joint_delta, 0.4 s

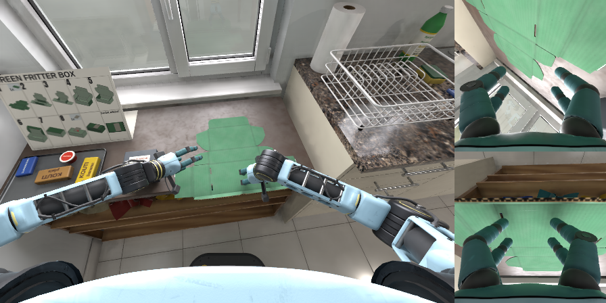R joints 30 35 -64 110 26 -81 -34, 426 -104 773, 31 3 -95, -13 99 -1, 63, tips 19 -41 131, 19 38 132, -19 38 132, -19 -39 132. L joints 26 64 -64 120 16 -28 9, 465 140 841, 64 -47 -61, -8 75 -66, 75, tips 18 46 131, 19 -45 132, -19 -45 132, -19 45 132. Torso joints 711. Base. Head 0 56. Camera 123 0 1399, 56 0 -83, 0 -100 0

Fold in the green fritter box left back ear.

R458533481547418546545513t500495500i500508500m500508500r500493500 L810505189344862762328516t500508500i500492500m500492500r500509499 B500500500
